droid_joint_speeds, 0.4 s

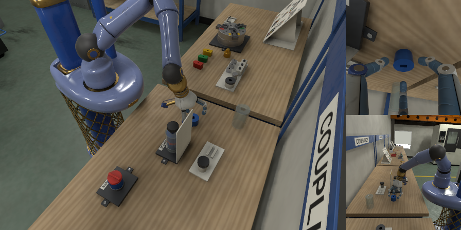R joints 110 -57 113 125 96 57 -164, 473 170 51, 24 26 -94, -32 93 17, 72, tips 0 -44 146, 38 22 147, -38 22 146. Torso joints 594. Base. Camera 843 -350 783, -45 48 -75, 74 68 -1

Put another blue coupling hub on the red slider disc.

[0.07, -0.13, 0.14, -0.03, 0.19, -0.02, -0.10, 0.59, 0.000, 0.018, 0.000, -0.017, -0.010, 0.000, 0.013, -0.006, 0.000, 0.000, 0.000, 0.000, 0.000]
